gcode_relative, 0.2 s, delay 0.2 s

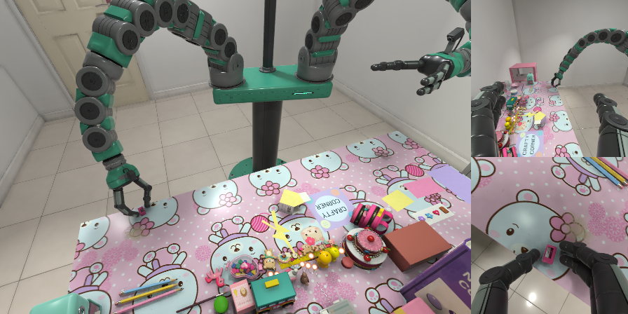R 707 -493 21, 42 30 -86, 79 -58 19, 27, tips 0 -22 145, 12 22 146, -12 22 146. L 594 229 353, 21 -97 -7, -97 -21 -9, 126, tips 0 75 145, 12 -74 147, -12 -74 147. Camera 1122 -172 604, -73 -2 -68, 3 100 -5

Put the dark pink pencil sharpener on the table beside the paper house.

T1 G91 G1 X0.0 Y0.0 Z0.0 A0.0 B0.0 C0.0 S11.9
T1 M100 (thumb) 0.0 4.8 -1.3
T1 M100 (index) 0.0 -3.3 0.0
T1 M100 (middle) 0.0 -3.3 0.0
